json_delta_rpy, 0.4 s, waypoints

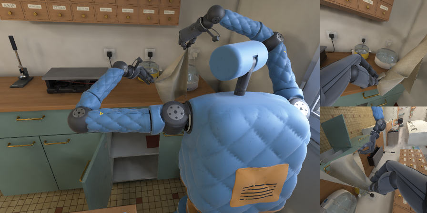R 487 111 1249, 70 -16 -70, 9 99 -14, 0, tips 16 39 125, 24 52 126, 6 49 125, -13 48 121. L 475 287 1073, 6 -76 -64, -100 -1 -9, 0, tips 15 -39 125, 24 -50 125, 6 -47 124, -13 -48 121. Camera -451 408 1462, 84 -16 -51, -16 -99 5

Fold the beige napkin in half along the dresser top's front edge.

{"right": {"thumb": {"thumb_x": 2.6, "thumb_y": 16.7, "thumb_z": -5.6}, "index": {"index_x": -1.0, "index_y": -11.8, "index_z": -3.9}, "middle": {"middle_x": 0.0, "middle_y": -5.8, "middle_z": -2.9}, "ring": {"ring_x": 0.4, "ring_y": 0.6, "ring_z": 0.0}}, "left": {"position": {"x": 0.0, "y": 0.1, "z": 0.0}, "grip": 0.01, "thumb": {"thumb_x": 3.2, "thumb_y": -17.2, "thumb_z": -5.7}, "index": {"index_x": -0.9, "index_y": 11.1, "index_z": -3.7}, "middle": {"middle_x": 0.0, "middle_y": 2.4, "middle_z": -1.2}, "ring": {"ring_x": -0.4, "ring_y": 0.1, "ring_z": 0.0}}}
